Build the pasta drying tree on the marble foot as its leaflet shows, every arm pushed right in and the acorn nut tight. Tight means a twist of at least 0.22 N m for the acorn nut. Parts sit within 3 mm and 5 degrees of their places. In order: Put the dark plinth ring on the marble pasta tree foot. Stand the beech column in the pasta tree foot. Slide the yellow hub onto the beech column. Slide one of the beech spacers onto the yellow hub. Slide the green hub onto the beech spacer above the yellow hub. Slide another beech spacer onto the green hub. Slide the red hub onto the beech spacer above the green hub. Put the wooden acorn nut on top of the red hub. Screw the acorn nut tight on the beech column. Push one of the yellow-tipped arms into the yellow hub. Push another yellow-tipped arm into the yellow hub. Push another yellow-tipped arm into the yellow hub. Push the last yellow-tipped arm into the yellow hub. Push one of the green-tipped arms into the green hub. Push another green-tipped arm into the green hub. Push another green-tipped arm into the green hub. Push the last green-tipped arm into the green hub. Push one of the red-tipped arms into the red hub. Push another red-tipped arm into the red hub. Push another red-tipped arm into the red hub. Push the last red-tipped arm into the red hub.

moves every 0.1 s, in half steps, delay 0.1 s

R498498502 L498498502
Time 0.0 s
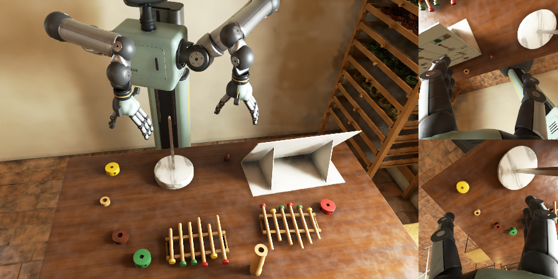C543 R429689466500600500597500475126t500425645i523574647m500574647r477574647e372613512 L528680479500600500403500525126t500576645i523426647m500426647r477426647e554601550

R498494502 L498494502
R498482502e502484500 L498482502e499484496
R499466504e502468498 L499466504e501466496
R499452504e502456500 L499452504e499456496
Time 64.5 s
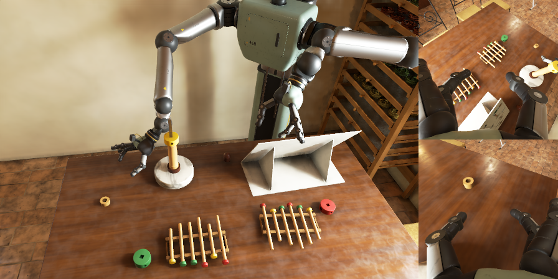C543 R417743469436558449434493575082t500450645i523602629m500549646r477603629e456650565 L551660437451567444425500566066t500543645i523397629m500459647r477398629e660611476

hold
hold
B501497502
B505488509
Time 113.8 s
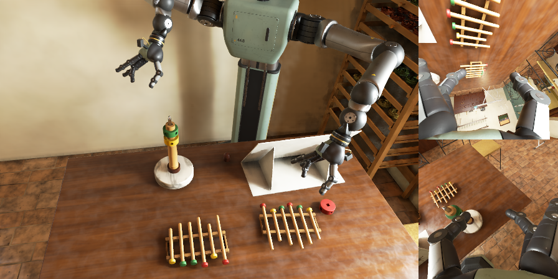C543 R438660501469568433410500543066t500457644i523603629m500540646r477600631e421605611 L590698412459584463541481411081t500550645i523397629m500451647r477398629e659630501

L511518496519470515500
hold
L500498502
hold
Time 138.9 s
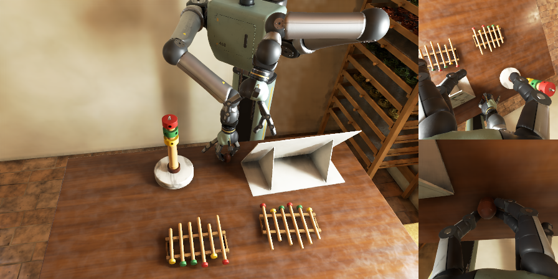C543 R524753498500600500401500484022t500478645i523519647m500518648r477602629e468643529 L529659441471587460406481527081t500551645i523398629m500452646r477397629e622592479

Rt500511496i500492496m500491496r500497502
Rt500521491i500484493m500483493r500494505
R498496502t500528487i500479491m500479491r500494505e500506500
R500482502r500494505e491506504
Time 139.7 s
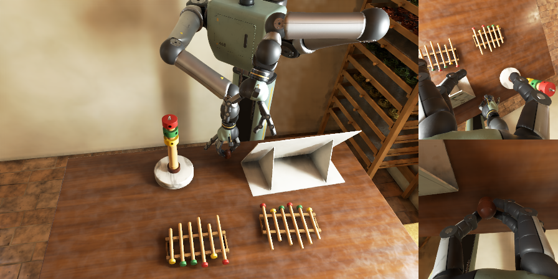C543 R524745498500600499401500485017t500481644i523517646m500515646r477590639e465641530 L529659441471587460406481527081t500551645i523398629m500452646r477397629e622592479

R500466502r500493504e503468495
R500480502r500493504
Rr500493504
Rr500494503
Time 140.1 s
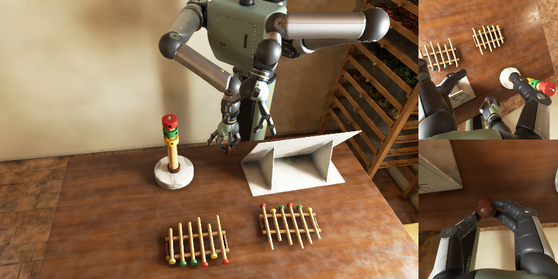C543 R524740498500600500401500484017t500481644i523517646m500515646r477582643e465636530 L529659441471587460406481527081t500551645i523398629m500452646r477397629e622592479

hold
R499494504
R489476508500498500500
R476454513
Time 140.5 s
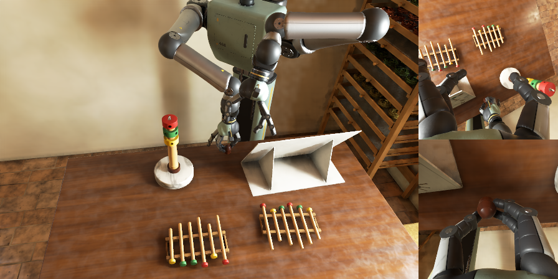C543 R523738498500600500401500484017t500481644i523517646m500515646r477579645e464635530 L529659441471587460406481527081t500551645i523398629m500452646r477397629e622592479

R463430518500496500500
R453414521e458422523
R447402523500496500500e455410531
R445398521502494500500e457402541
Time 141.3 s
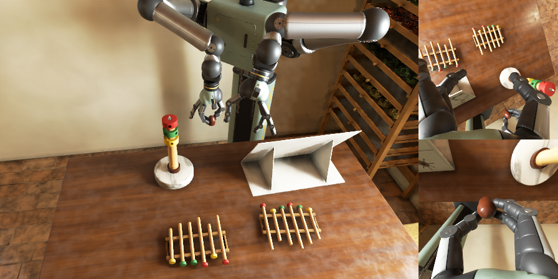C543 R501699505500600500403500477016t500481644i523517646m500515646r477579645e445602547 L529659441471587460406481527081t500551645i523398629m500452646r477397629e622592479

R433400499500494500500e480418565
R431404491500494500500e485432560
R429412481502494500500e496444552 L501498504
R425418470502494502500e512444542
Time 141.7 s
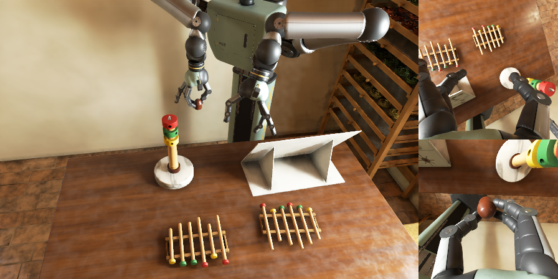C543 R486679503501600500404501473016t500481644i523517646m500515646r477579645e441586560 L529659441471587460406481527081t500551645i523398629m500452646r477397629e622592479

R421430452500494502500e523456524
R425444437500494500500
R431464428500496500500
R439482426500496502500
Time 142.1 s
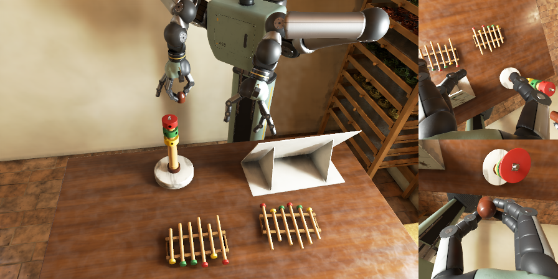C543 R470667490501600500405501469016t500481644i523517646m500515646r477579645e446580562 L529659441471587460406481527081t500551645i523398629m500452646r477397629e622592479

R455494439
R471498455498498500500
R486500478
hold
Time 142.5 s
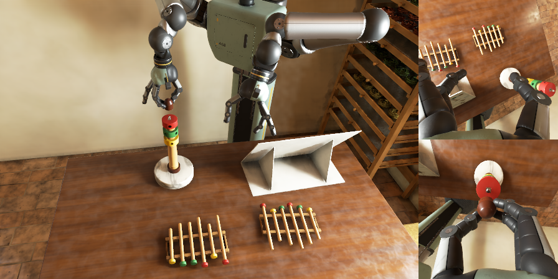C543 R463666479501600500406501467016t500481644i523517646m500514646r477579645e452582555 L529659441471587460406481527081t500551645i523398629m500452646r477397629e622592479

hold
R501498504
hold
hold
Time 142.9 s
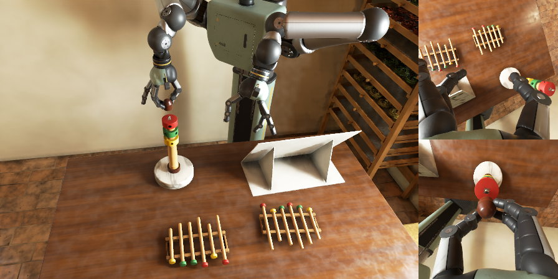C543 R463666479501600500406501467016t500481644i523517646m500514646r477579645e452582555 L529659441471587460406481527081t500551645i523398629m500452646r477397629e622592479

hold
hold
hold
hold
R503504493498500502500
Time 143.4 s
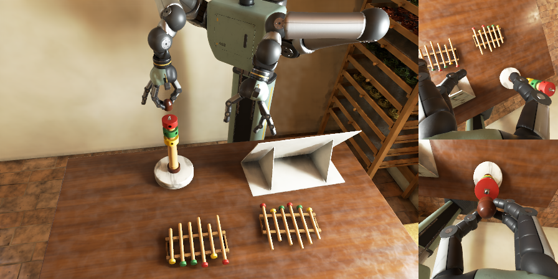C543 R463666479500600500406500467016t500481644i523517646m500514646r477579645e452582555 L529659441471587460406481527081t500551645i523398629m500452646r477397629e622592479

R507512482494500503500
R506520487494500503500
R503520495
R500520502498500500500
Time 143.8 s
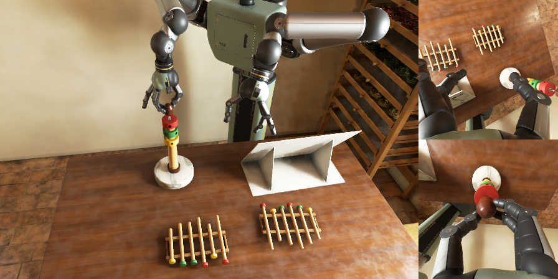C543 R464670476498600497406498467016t500481644i523517646m500514646r477579645e453584553 L529659441471587460406481527081t500551645i523398629m500452646r477397629e622592479

R499518504
R499518504m500481492r500499500
R501516504
hold
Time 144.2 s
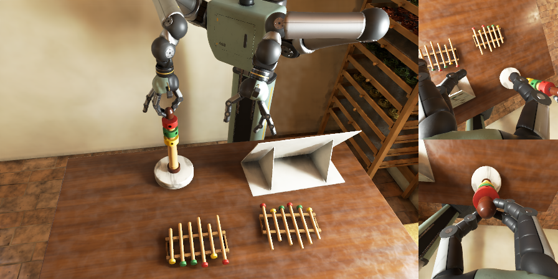C543 R464674476498600497406498467015t500481644i523518646m500513646r477578645e451586552 L529659441471587460406481527081t500551645i523398629m500452646r477397629e622592479

hold
Ri500477490m500484493
hold
hold
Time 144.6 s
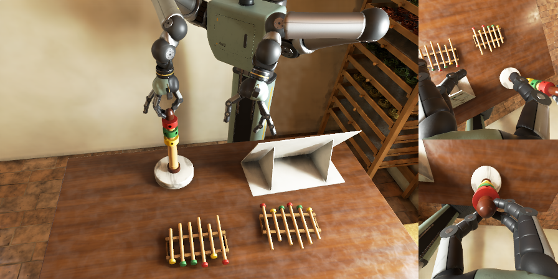C543 R464675477498600497406497467005t500485643i523518646m500507644r477578645e451586553 L528659441471587460406481527081t500551645i523398629m500452646r477397629e622592479

R508498500500536500500i500474489m500491496
R515496501500574500500
R518496500500598500500t500518491i500478491m500490495e511512484
R520498498500610500500m500487494e521504484
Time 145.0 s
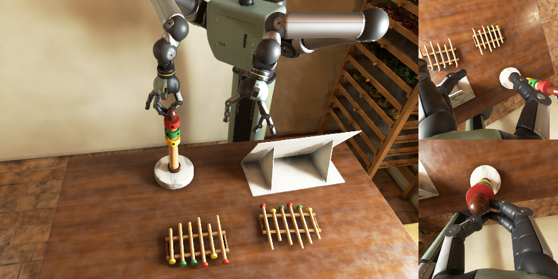C543 R465675477497600498401497513000t500494639i523504642m500506643r477578645e451588551 L528659441471587460406481527081t500551645i523398629m500452646r477397629e622592479

R522498496500614500500t500514493i500489495m500485494e529502482
R519498492500616500500e531504482
R514498489500616500500m500483493e531508480
R511500486500616500500t500514493i500492497e528510478
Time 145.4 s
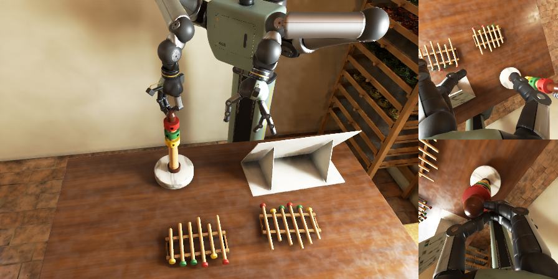C543 R468674475497600501444497583000t500496639i523500641m500508644r477578645e456588548 L529659441471587460406481527081t500551645i523398629m500452646r477397629e622592479

R507500482500616500500m500482492e529510480
R503500483500616500500t500514492i500491496m500481492e524514479
R497502484500616500500t500514492i500491496e519518480
R493502483500616500500m500480491e515516485
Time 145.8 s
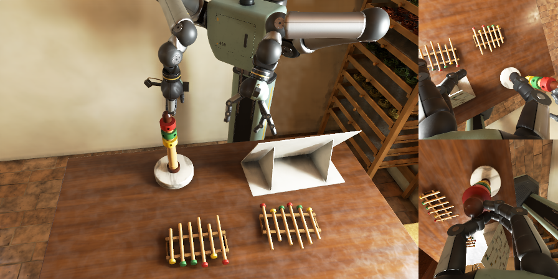C543 R470674472499600504526497597000t500497640i523499641m500508645r477578645e461590545 L529659441471587460406481527081t500551645i523398629m500452646r477397629e622592479

R487502484500618500500t500515491i500491495e512514487
R486502489500616500500m500479491e506514489
R482502491500616500500i500492496e499512494
R478500494500616500500i500492496e493510497
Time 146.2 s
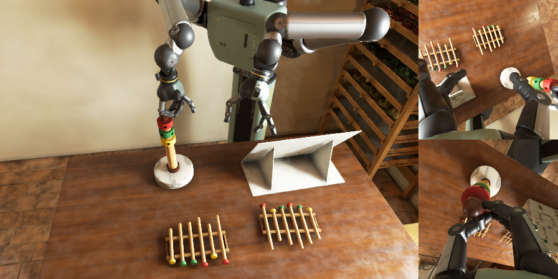C543 R468674469502600503590497543000t500497640i523498641m500508645r477578645e462592543 L529659441471587460406481527081t500551645i523398629m500452646r477397629e622592479

R477500498500616500500t500515491m500478490e485514499
R476500503500618500500i500492496e480514502
R477502509500616500500i500492496e473512507
R478500512500612500500t500516490e471506510
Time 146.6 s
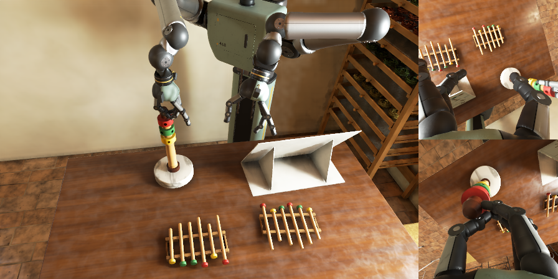C543 R465674468504600501592497460000t500498640i523496641m500508646r477578645e457594544 L529659441471587460406481527081t500551645i523398629m500452646r477397629e622592479

R481500516500612500500e469508510
R483502520500612500500m500477489e470506512
R486502521500610500500e472504514
R490502522500610500500e476500515
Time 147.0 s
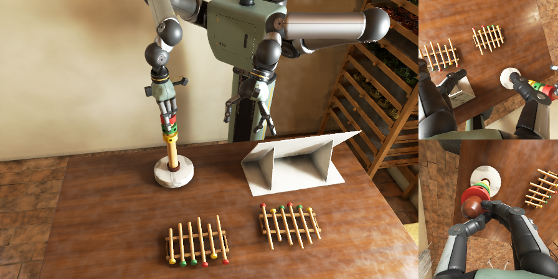C543 R462674470503600498533497406000t500498640i523496641m500508646r477578645e451594547 L529659441471587460406481527081t500551645i523398629m500452646r477397629e622592479

R496502523500610500500e480498514
R501502524500608500500e482504510
R502502522500594500500e487502509
R506502519500572500500e499492506
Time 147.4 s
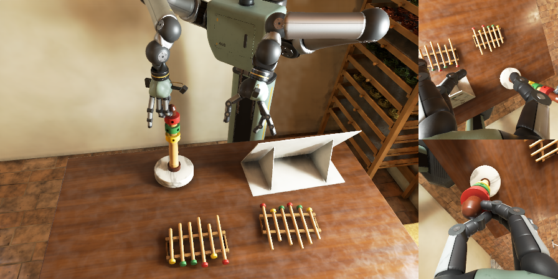C543 R461674473501600496458497409000t500498640i523496641m500508646r477578645e447593550 L528659441471587460406481527081t500551645i523398629m500452646r477397629e622592479

R505502515500546500500e505490503
R504500511500520500500e504496499
Ri500493496e504502497
hold
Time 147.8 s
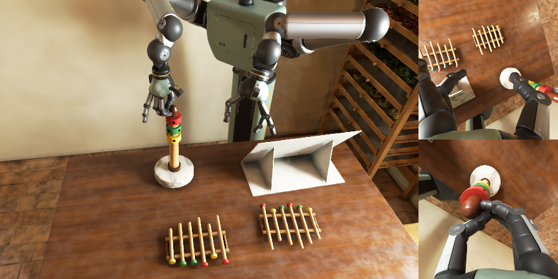C543 R461674474500600496440497420000t500498640i523496641m500508646r477578645e447592551 L528659441471587460406481527081t500551645i523398629m500452646r477397629e622592479

hold
Rt500512493i500497498m500481492r500502499
R505502507t500495500i500512503m500498498r500511495
Rt500475504i500525506m500517501r500519489
Rt500469504i500530505m500524501r500518489
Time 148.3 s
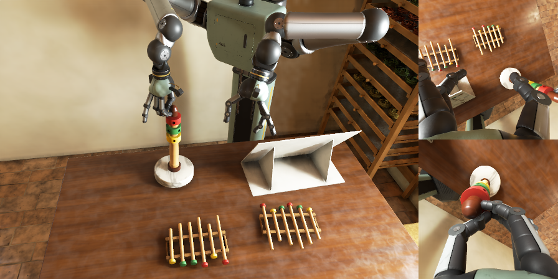C543 R462674474500600496440497420000t500496641i523503643m500509646r477583642e447592551 L529659441471587460406481527081t500551645i523398629m500452646r477397629e622592479

Rt500469503i500525502r500513491
R505500503500500500500t500475501i500521499r500509493
Rt500490501i500510500r500506495
Rt500498500i500503500
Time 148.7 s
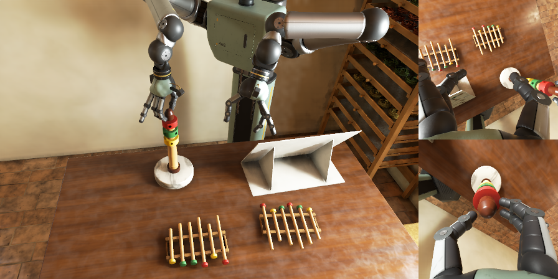C543 R462675475500600496440497420050t500464645i523534646m500532647r477600631e448592551 L529659441471587460406481527081t500551645i523398629m500452646r477397629e622592479

Ri500497500
hold
Rt500502500
hold
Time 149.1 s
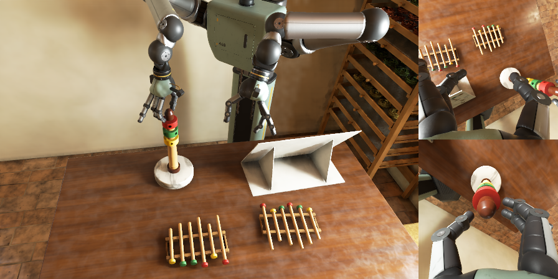C543 R462675475500600496440497420051t500465645i523533646m500533647r477603629e448592551 L529659441471587460406481527081t500551645i523398629m500452646r477397629e622592479

hold
R502498500500464500500t500503500i500497500m500496499
R505498493500426500500t500505500i500495500m500495499
R506498491500402500500m500495500e529484492
R508498490500390500500t500503500i500498500m500498500e533480493
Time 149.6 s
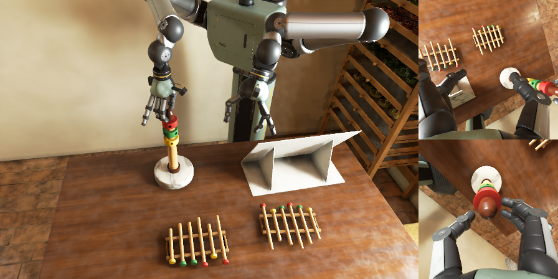C543 R463675473501600497472497404044t500468645i523530646m500529646r477603629e451590550 L529659441471587460406481527081t500551645i523398629m500452646r477397629e622592479

R505498493498384500500t500512497i500492498m500491498r500497502e534480495
R504498497500384498500t500501500i500499500m500499500r500500499
R502498500500384500500t500509498i500493499m500493499r500497502
R504498497498382500500t500497501i500502501m500504501r500502498
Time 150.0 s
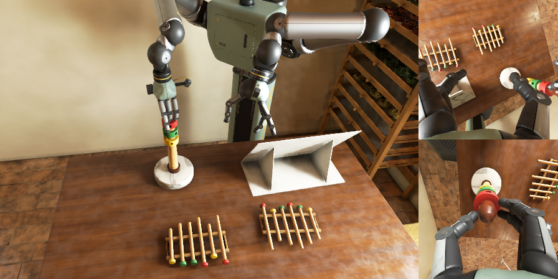C543 R464675471504600499555497416033t500474644i523526646m500524646r477601630e458585550 L529659441471587460406481527081t500551645i523398629m500452646r477397629e622592479

R506498499498384500500r500501499e540482496
R506498501500384500500
R507498503500386500500r500501500e523500491
R507498505500384500500e508510488
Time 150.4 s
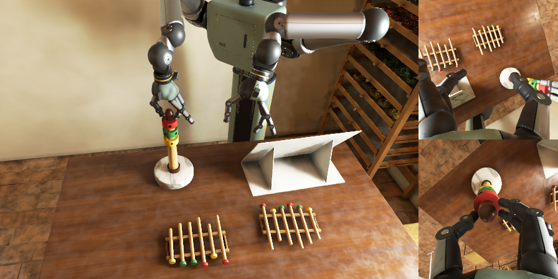C543 R465675470503600502599497488038t500472644i523527646m500527646r477602629e465582549 L529659441471587460406481527081t500551645i523398629m500452646r477397629e622592479

R505500505500382500500e504514487
R505498505500384500500e504514489
R505498507500384500500e498516490
R504498509500384500500e495512493
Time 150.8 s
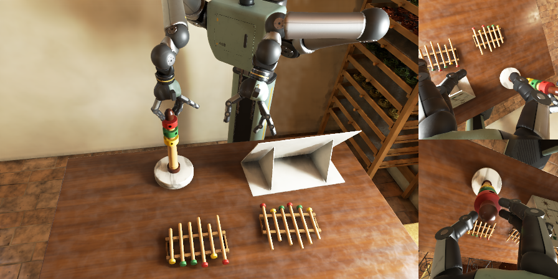C543 R467675471501600504573497569039t500472645i523527646m500527646r477603629e465584547 L528659441471587460406481527081t500551645i523398629m500452646r477397629e622592479

R502498512500384500500e495506497
R500498512500382500500e498500500
R500498510500384500500e499498504
R498498511500384500500e499494506
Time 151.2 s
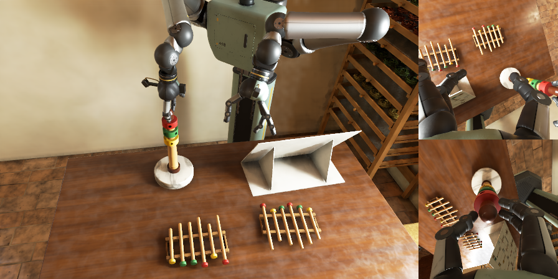C543 R467675472498600503494497600039t500472645i523527646m500527646r477602629e463584548 L529659441471587460406481527081t500551645i523398629m500452646r477397629e622592479

R496498511500384500500e500490510
R496498509498384500500e500488510
R495498507498384500500e500488510
R493498507500382500500
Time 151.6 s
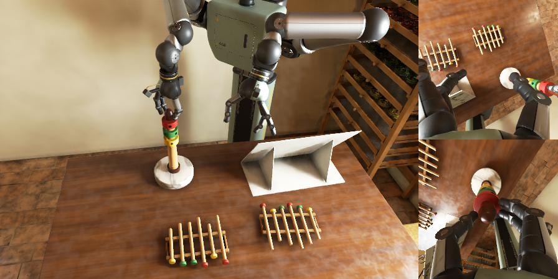C543 R467675474496600500420497560039t500472645i523527646m500527646r477602629e463581551 L529659441471587460406481527081t500551645i523398629m500452646r477397629e622592479

R491500506500384500500
R493498504500388500500
R494498503500412500500e503494504
R496498503500438498500
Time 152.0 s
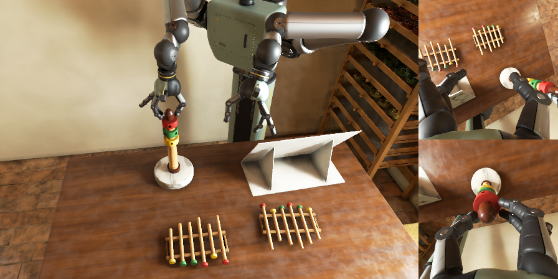C543 R465675474497600498402497480039t500472645i523527646m500527646r477602629e465577554 L529659441471587460406481527081t500551645i523398629m500452646r477397629e622592479

R498500502500468498500
hold
hold
hold
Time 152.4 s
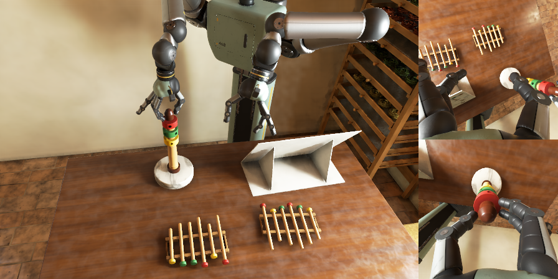C543 R465675474498600497408497461039t500472645i523527646m500527646r477602629e465577554 L529659441471587460406481527081t500551645i523398629m500452646r477397629e622592479

Rt500503500i500497500m500497500
R499498504500502500500t500504500i500495500m500496500
R498498502500504500500m500496500
R500498502498504500500t500504500i500495500m500496500
R500500502498504500500t500501500i500495500m500496500
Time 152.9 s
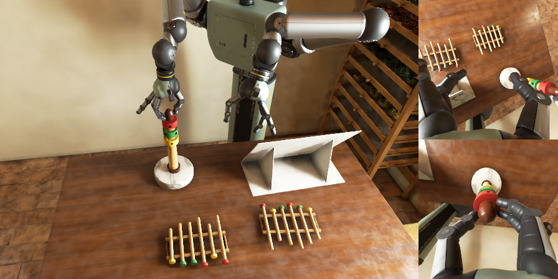C543 R465675474498600497407497463031t500475645i523522646m500523646r477602629e465577554 L529659441471587460406481527081t500551645i523398629m500452646r477397629e622592479

R499498504500504500500t500499500m500496500
R498498502500504500500i500495500m500496500
R500500502500504500500i500495500m500496500
R501500504500504500500m500501500
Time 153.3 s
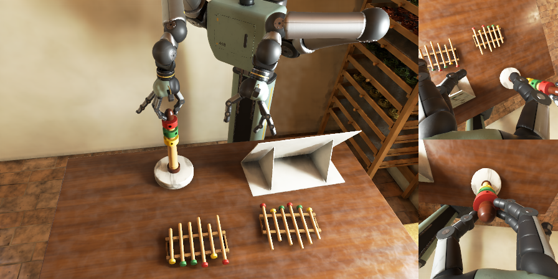C543 R465675474498600497406497466029t500474645i523517646m500520647r477602629e464577554 L529659441471587460406481527081t500551645i523398629m500452646r477397629e622592479

R501498504500504500500i500495500
R501498504500504500500i500495500
Ri500495500
R501498504500504500500i500499500
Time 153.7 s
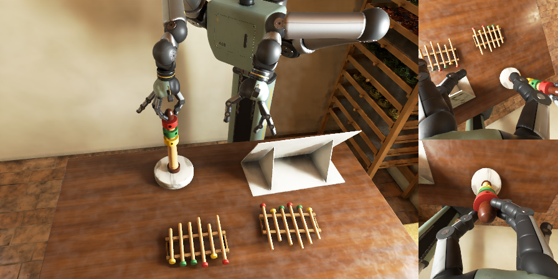C543 R465675474498600497405497468031t500474645i523513647m500522647r477602629e464577554 L529659441471587460406481527081t500551645i523398629m500452646r477397629e622592479

R501498504500510500500t500507499i500495498m500494499r500499501e488514492
R503498504500538500500t500512496i500492496m500491497r500495504e479524488
R503498504500572500500t500511497r500492506e474532483
R505498505500598500500t500512496i500492496m500489496
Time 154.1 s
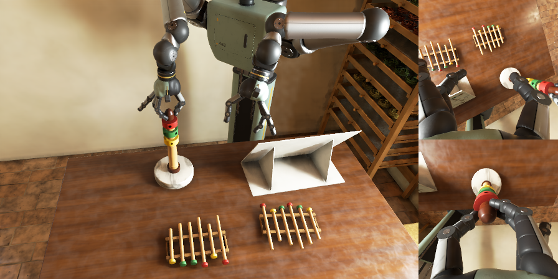C543 R465675474497600498400497496027t500477644i523510646m500521646r477598633e460581552 L529659441471587460406481527081t500551645i523398629m500452646r477397629e622592479

R507496503500612500500t500513496i500491497m500487496r500494505
R508496500500616500500t500516494i500490495m500485495r500493504
R508496500500618500500t500518493i500488495m500484494r500493504
R506496499500616500500t500519492i500486493m500481493r500493504
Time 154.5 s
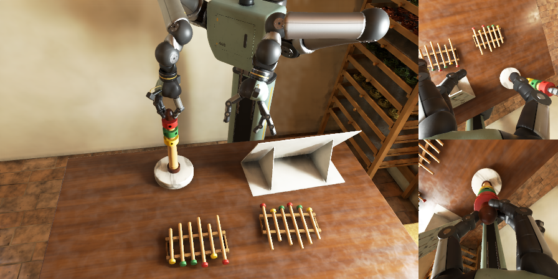C543 R466675473497600501432497573026t500478644i523510646m500521646r477589639e458587548 L528659441471587460406481527081t500551645i523398629m500452646r477397629e622592479

R506496497500616500500t500520492m500480493r500493504e512522479
R506496497500618500500t500521491i500484493m500479492r500493504e515516483
R503496495500618500500r500493504e515512485
R503496495500616500500r500494503e514510487
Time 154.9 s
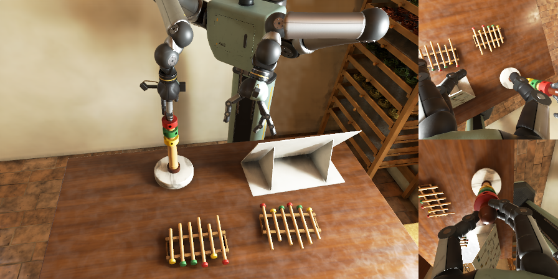C543 R467675472499600504513496599025t500478644i523509645m500520646r477582643e459591545 L528659441471587460406481527081t500551645i523398629m500452646r477397629e622592479

R501496494500616500500e511508492
R499496494498616500500e504510491
R497496494498616500500e499510494
R495496497500616500500e495510495
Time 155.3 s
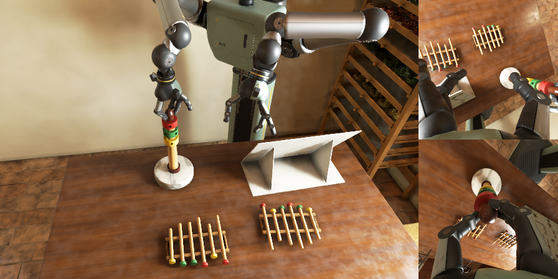C543 R466675471502600504585497553025t500478644i523509646m500520646r477578645e459592544 L529659441471587460406481527081t500551645i523398629m500452646r477397629e622592479

R495496497500612500500e491512496
R495496497498612500500e486510501
R494496499498610500500
R492496502500610500500e485506505
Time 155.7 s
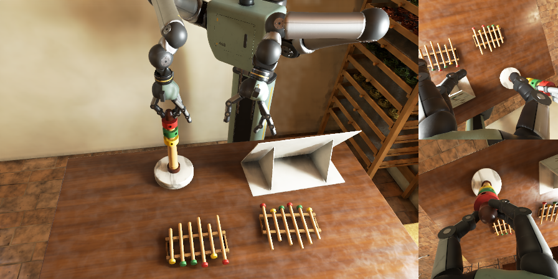C543 R465675471504600501596497472025t500478644i523509646m500520646r477578645e455595545 L529659441471587460406481527081t500551645i523398629m500452646r477397629e622592479

R493496504500610500500e487496509
R493496504498612500500e485500507
R493496504498612500500e485502507
R495496505498614500500e489502504
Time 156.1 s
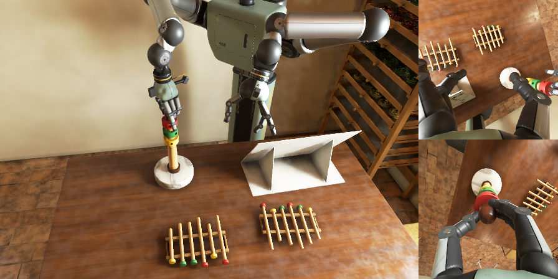C543 R464675472504600498544497410025t500478644i523509646m500520646r477578645e451594547 L529659441471587460406481527081t500551645i523398629m500452646r477397629e622592479

R495496507500612500500i500486493e491498506
R495496507500598500500e499492506
R497496505498574500500e505486505
R497496505498548500500
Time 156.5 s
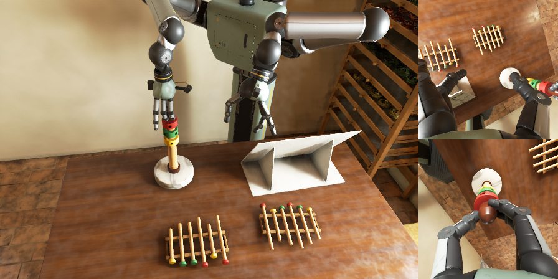C543 R464675473502600497475497403025t500478644i523509645m500520646r477578645e449593549 L529659441471587460406481527081t500551645i523398629m500452646r477397629e622592479

Re506494499
R496496503500504500500
hold
hold
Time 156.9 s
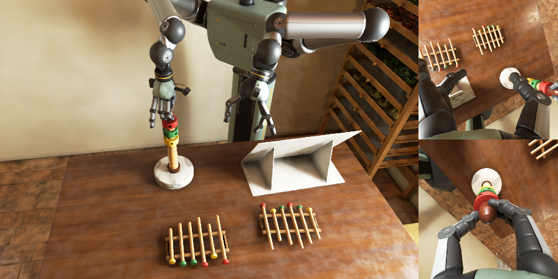C543 R464675473501600497466497406025t500478644i523509645m500520646r477578645e450592549 L529659441471587460406481527081t500551645i523398629m500452646r477397629e622592479

Rt500511497i500493498m500489497
R496496503498496500500t500500501i500499500m500499500
Rt500499500i500501500m500501500
R496498503500494500500
R496498503500494500500t500500499i500501499m500501499
